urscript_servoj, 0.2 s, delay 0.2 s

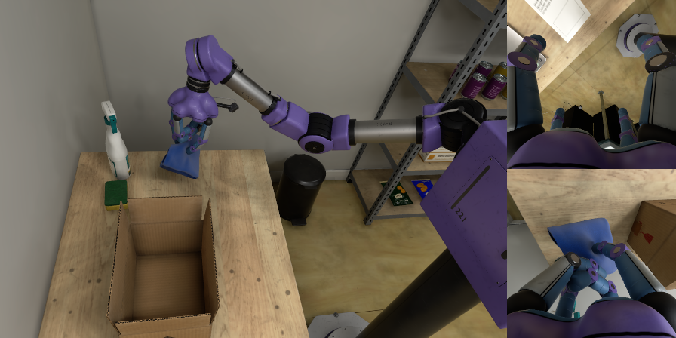R joints 56 27 69 100 -156 22, 718 -457 207, 20 18 -96, 73 63 27, 0, tips 0 23 143, 17 -2 181, 0 -24 101, -17 1 181. L joints -2 138 118 -70 81 -93, 444 406 299, 0 0 -100, 0 -100 0, 195, tips 0 110 179, 110 0 179, 0 -110 179, -110 0 179. Camera 781 300 940, -24 -64 -73, -97 21 13
servoj([0.9719, 0.4676, 1.1987, 1.7383, -2.7314, 0.3824]) # right
rq_move(255) # right
set_thumb([0.000, 0.023, 0.143]) # right
set_index([0.017, -0.002, 0.181]) # right
set_middle([0.000, -0.024, 0.101]) # right
set_ring([-0.017, 0.001, 0.181]) # right
servoj([-0.0276, 2.4000, 2.0553, -1.2208, 1.4165, -1.6294]) # left
rq_move(0) # left
set_thumb([0.000, 0.110, 0.179]) # left
set_index([0.110, 0.000, 0.179]) # left
set_middle([0.000, -0.110, 0.179]) # left
set_ring([-0.110, 0.000, 0.179]) # left

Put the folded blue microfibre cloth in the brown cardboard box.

servoj([1.1805, 0.2881, 1.0275, 1.4609, -2.7252, 0.6571]) # right
set_thumb([0.000, 0.028, 0.137]) # right
set_index([0.005, 0.000, 0.175]) # right
set_middle([0.000, -0.025, 0.109]) # right
set_ring([-0.005, 0.000, 0.176]) # right
servoj([-0.0249, 2.3934, 2.0556, -1.2241, 1.4188, -1.6291]) # left
